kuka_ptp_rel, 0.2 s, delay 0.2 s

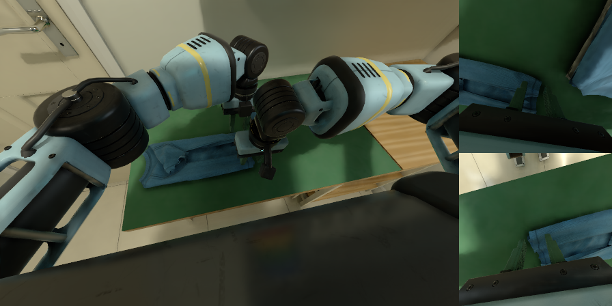R joints 120 39 -92 129 79 -85 91, 410 -118 44, 11 7 -99, 0 100 7, 38. L joints 120 -15 -90 48 91 -95 -116, 535 -111 44, -10 7 -99, 0 -100 -7, 33. Torso joints 306. Base. Camera 212 -14 431, 51 -11 -85, -20 -98 0

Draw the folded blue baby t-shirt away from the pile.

R: PTP_REL {A1 -0.95, A2 -0.14, A3 -0.57, A4 -0.39, A5 -1.28, A6 0.50, A7 -0.10}
L: PTP_REL {A1 -0.88, A2 -0.14, A3 -0.34, A4 0.13, A5 -0.55, A6 0.63, A7 0.28}
